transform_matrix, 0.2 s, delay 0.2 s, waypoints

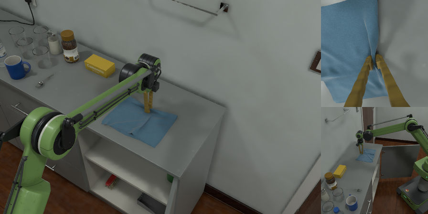R 713 -575 818, 0 0 -100, 72 -69 0, 3. Camera -288 -367 1893, 67 -18 -72, -22 -97 3
matrix: 0.691 0.723 -0.003 0.713 0.723 -0.691 0.002 -0.575 0.000 -0.004 -1.000 0.818; gripper: 0.003

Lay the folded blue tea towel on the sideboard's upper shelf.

matrix: 0.691 0.723 -0.004 0.710 0.723 -0.691 -0.003 -0.573 -0.005 -0.001 -1.000 0.830; gripper: 0.006
